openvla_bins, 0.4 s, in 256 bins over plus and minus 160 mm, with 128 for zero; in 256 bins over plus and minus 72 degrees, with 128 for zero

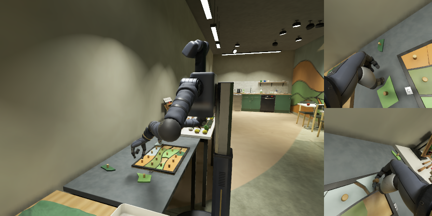R -22 294 1535, -13 97 19, -42 -23 88, 3, tips 15 33 125, 16 57 126, 6 44 65, -10 41 57, -22 41 52. L -144 298 1067, 0 99 14, 98 3 -17, 18, tips 14 -24 124, 15 -70 126, 7 -43 74, -10 -40 66, -21 -39 59. Base. Camera 1354, 0 -99 -14

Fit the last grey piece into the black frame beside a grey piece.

128 131 128 128 128 128 0 128 128 128 128 128 128 128 128 128 128 128 128 128 128 128 128 128 126 128 129 128 47 128 128 128 128 128 128 128 128 128 128 128 128 128 128 128 128 128 128
